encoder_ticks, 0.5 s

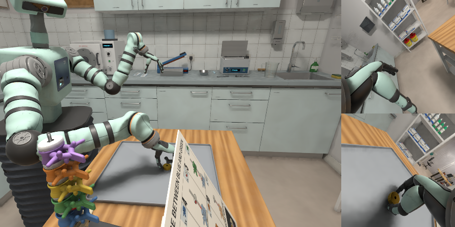R joints 19 60 -15 98 63 -72 50, 510 -415 869, 0 0 -100, 99 -11 0, 19, tips 12 17 104, 13 61 105, 5 37 63. L joints 65 -14 25 108 43 -161 55, 535 167 1108, 0 0 -100, -100 0 0, 81, tips 13 10 103, 18 -89 104, 3 -90 105. Torso joints 270. Base. Camera 417 -988 1305, 17 91 -37, 98 -19 -1
2266,2730,1881,3169,2767,1230,2621,19,12,17,104,13,61,105,5,37,63,2783,1883,2328,3276,2543,221,2679,81,13,10,103,18,-89,104,3,-90,105,270,0,0,2048

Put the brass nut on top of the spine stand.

2266,2730,1881,3169,2767,1230,2621,0,14,29,103,15,49,103,5,37,60,2783,1883,2328,3276,2543,221,2679,81,13,10,103,18,-89,104,3,-90,105,270,0,0,2048
